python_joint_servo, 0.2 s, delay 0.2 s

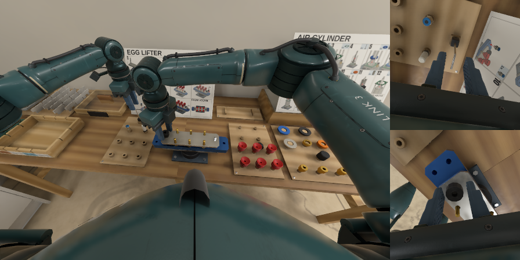R joints 98 -3 -97 83 98 -84 -156, 402 103 105, 1 1 -100, 88 -48 1, 36. L joints 87 40 -83 75 86 -94 -60, 557 261 107, 0 0 -100, 100 -7 0, 29. Torso joints 316. Base. Head 0 49. Camera 107 0 453, 66 0 -75, 0 -100 0
right.servo_j([1.705, -0.050, -1.688, 1.457, 1.706, -1.458, -2.720])
right.gripper.move(0.036)
left.servo_j([1.517, 0.705, -1.443, 1.316, 1.505, -1.648, -1.039])
left.gripper.move(0.029)
torso.move(0.316)
base.move(0.000, 0.000, 0.000)
head.move(-0.002, 0.850)

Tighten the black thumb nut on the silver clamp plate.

right.servo_j([1.703, -0.050, -1.689, 1.457, 1.704, -1.457, -2.719])
right.gripper.move(0.016)
